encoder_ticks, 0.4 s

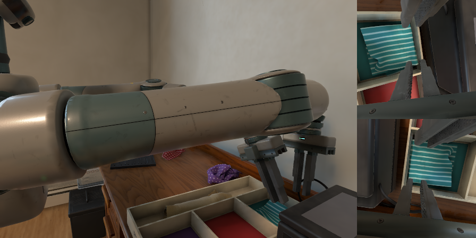R joints 99 22 -109 46 -75 95 26, 768 -300 113, -14 -9 -99, 6 99 -10, 17. L joints 96 -11 -100 58 103 -57 66, 673 -289 110, 13 -43 -89, -6 -90 42, 18. Torso joints 581. Base. Camera 158 -584 423, 52 84 -18, 85 -52 2
3176,2297,812,2566,1194,3125,2339,17,3145,1919,908,2713,3225,1401,2802,18,581,0,0,2048

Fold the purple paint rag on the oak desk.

3194,2264,834,2528,1218,3154,2337,17,3189,1973,915,2800,3232,1378,2835,18,581,0,0,2048
